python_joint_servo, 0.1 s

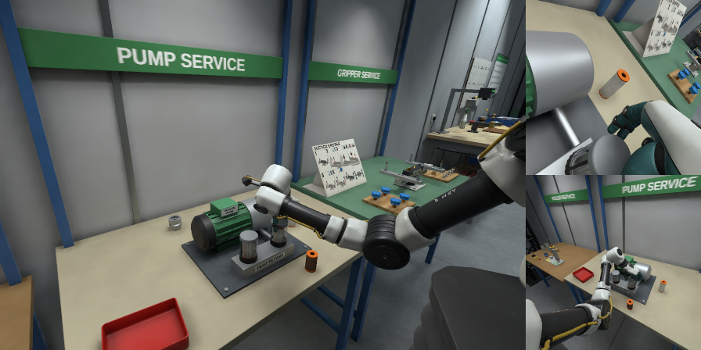R joints 28 15 75 -25 -101 83, 481 -448 136, 0 0 -100, -8 -100 0, 64, tips 15 7 124, 24 86 126, 6 86 126, -10 41 63, -22 40 57. Torso joints 452. Base. Camera 313 298 593, 28 -89 -35, -95 -31 4
arm.servo_j([0.484, 0.255, 1.311, -0.430, -1.766, 1.442])
arm.gripper.move(0.064)
arm.move_thumb(0.015, 0.007, 0.124)
arm.move_index(0.024, 0.086, 0.126)
arm.move_middle(0.006, 0.086, 0.126)
arm.move_ring(-0.010, 0.041, 0.063)
arm.move_little(-0.022, 0.040, 0.057)
torso.move(0.452)
base.move(0.000, 0.000, 0.000)

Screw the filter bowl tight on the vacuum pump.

arm.servo_j([0.323, 0.340, 1.543, -0.243, -1.565, 1.053])
arm.move_thumb(0.015, 0.008, 0.124)
arm.move_ring(-0.010, 0.041, 0.065)
arm.move_little(-0.021, 0.040, 0.059)
